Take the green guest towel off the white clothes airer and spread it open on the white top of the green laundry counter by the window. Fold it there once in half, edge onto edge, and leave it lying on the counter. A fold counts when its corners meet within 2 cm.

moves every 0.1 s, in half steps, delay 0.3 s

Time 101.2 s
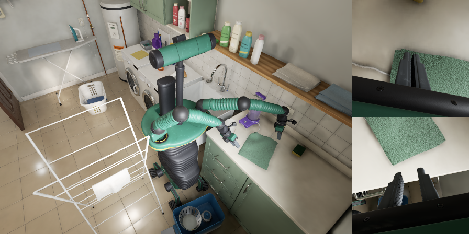C546 R609787453557582493550458425028e505690440 L702804482519597485438500421003e613717492

R545524455526504478500e518556443
R540522464525502482500e504584408
R541518459525502479500e494610390
R547520448528504477500
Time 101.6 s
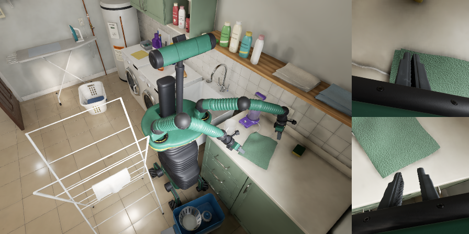C546 R619793444569573505543465417028e509697432 L702804482519597485438500421003e612717492

R551524446529504475500
R551530446529504475500
R551534449529504475500
R549536448529506475500
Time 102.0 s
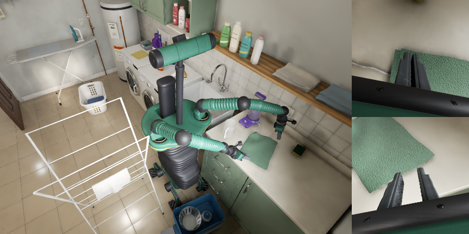C546 R628798436578561516537476410028e508716414 L702804482519597485438500421003e612717492

R549538448529506475500
R549540445529506475500e536612515 Le504506501
R537534458522504480500
R515518478511502488500
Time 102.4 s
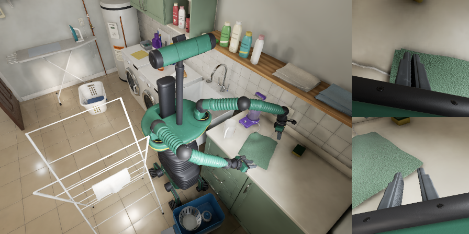C546 R639806425587543524532489406028e511738406 L702804482519597485438500421003e613717492

hold
hold
hold
hold
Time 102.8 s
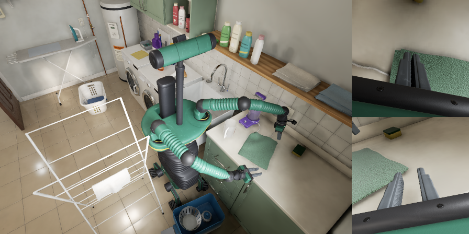C546 R647813416592528528529500404028e517754409 L702804482519597485438500421003e613717492

R510506504498504514500 L494514503496502504540
R523514508494506527500 L490532507490504510540
R530514512491506530500 L489540512486506512540
R529514511491506530500 L489540512486506512539
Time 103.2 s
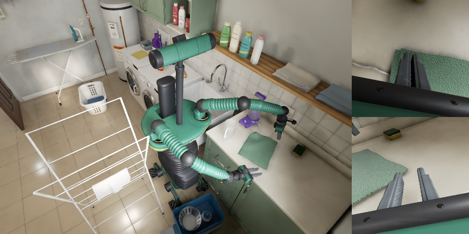C546 R647813416592527528529500404028e516755409 L702804482519597485438500421003e612717492

R524510506491508527500 L489536509488506510500
R520506505492508523500 L490532505492504509500
R512506508496504516500 L493524502495502506500
R506506508497502509500 L493518502
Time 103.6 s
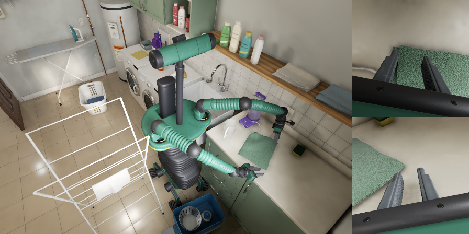C546 R653817418586546523525501403028e528746420 L700812484511597477436489424050e618722497

R499508507 L494516500
R496508507 L494514500
L494506500
R496500504
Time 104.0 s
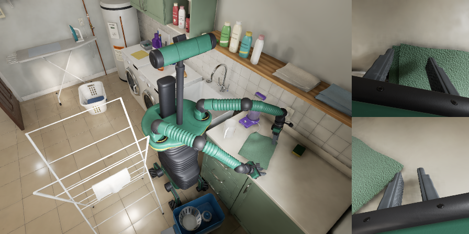C546 R657819419580557519523500403028e535745430 L700818485505596473435483426061e621728501

L496498502
hold
hold
R499496507
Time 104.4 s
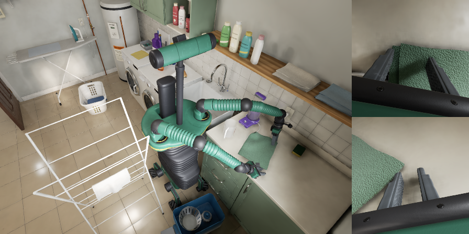C546 R657820420580557518522500402028e535746431 L699821485506596473435483426061e621728500

R502496516
R503496520
R503496517
R503496517
R503498517
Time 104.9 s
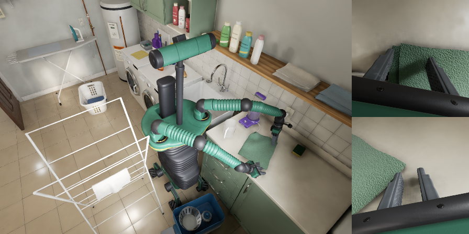C546 R657820421580557518522500402028e536746432 L699821485506596473435483426061e621728500

R502498518e502508504
R502496518e501508501
hold
hold
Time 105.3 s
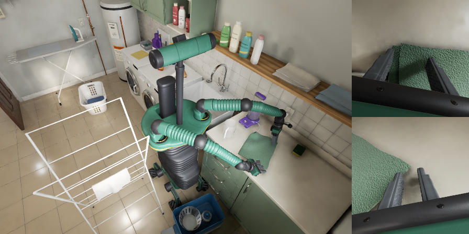C546 R659820425580557518522500402028e537746434 L699821485506596473435483426060e621728500

hold
hold
R497496503
R499496507
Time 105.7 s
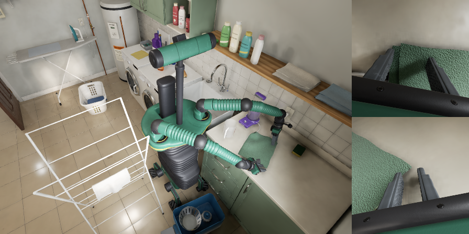C546 R660820427580557518522500402028e537747433 L699821485506596473435483426060e621728500

R497496509
hold
R493496493
R488494481
R482492472500500497500
